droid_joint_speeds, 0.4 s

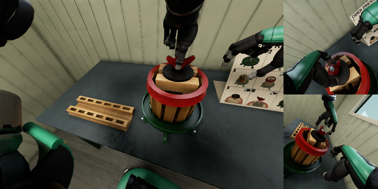R joints 84 59 -50 106 112 -65 -29, 521 -125 277, 10 29 -95, 31 90 31, 61, tips 15 9 124, 24 85 126, 6 85 126, -10 40 66, -21 39 60. L joints 138 36 -95 116 86 -89 84, 473 49 310, 0 1 -100, -100 -9 0, 62, tips 15 -8 124, 24 -86 125, 6 -85 125, -10 -40 66, -21 -39 59. Torso joints 165. Base. Camera 178 35 465, 59 32 -74, 38 -92 -9

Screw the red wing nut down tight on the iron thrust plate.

[0.00, 0.00, 0.00, 0.00, 0.00, 0.00, 0.00, 0.36, 0.000, 0.000, 0.000, 0.000, 0.000, 0.000, 0.000, 0.000, 0.000, 0.000, 0.000, 0.000, 0.000, 0.000, 0.000, 0.10, -0.03, 0.15, -0.18, 0.15, -0.14, -0.16, 0.35, 0.000, 0.000, 0.000, 0.000, 0.000, 0.000, 0.000, 0.000, 0.000, 0.000, 0.000, 0.000, 0.000, 0.000, 0.000, 0.000, 0.000, 0.000, 0.000]
